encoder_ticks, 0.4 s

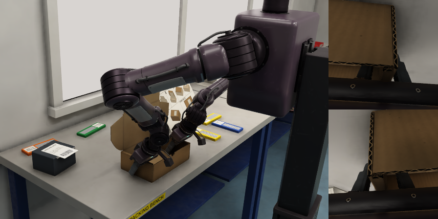R joints 46 44 -95 103 -25 -59 119, 439 -135 24, 51 -5 -86, 9 100 0, 40. L joints 69 31 -119 99 -31 -48 137, 456 99 22, 50 -3 -87, 8 100 1, 30. Torso joints 899. Base. Camera -269 1089 737, 49 -79 -36, -84 -54 4
2574,2546,971,3223,1766,1377,3401,40,2835,2402,689,3170,1699,1506,3603,30,899,0,0,2048

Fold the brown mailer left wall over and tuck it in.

2552,2601,1057,3349,1623,1315,3483,76,2808,2365,695,3138,1664,1439,3610,40,897,0,0,2048
